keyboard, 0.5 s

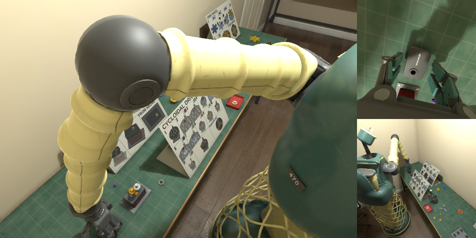R -267 822 225, 0 100 0, -83 0 55, 71. Base. Camera 880, 0 74 67, 100 1 0

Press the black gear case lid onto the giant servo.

> a1 f5
